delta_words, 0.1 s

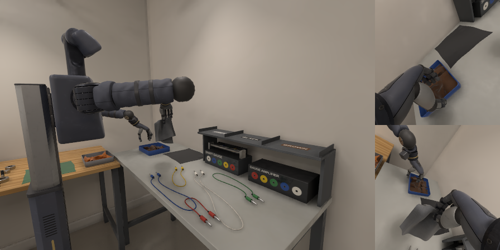R -150 140 1090, -1 99 15, -12 -15 98, 0, tips 15 42 122, 20 56 125, 4 56 125, -13 51 122, -28 53 109. L -334 309 1323, 0 100 0, -89 0 -45, 50, tips 15 -14 125, 21 -79 125, 4 -79 125, -12 -80 122, -28 -82 109. Base. Camera 432, 0 15 99, 100 2 0

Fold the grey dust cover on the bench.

R right 26 up 19 near 6 tipaway 3 cw 6 tipright 1t502513495i500489496m500495498r500500500l500500500 L right 0t500500500r500500500l500500500 B500500500
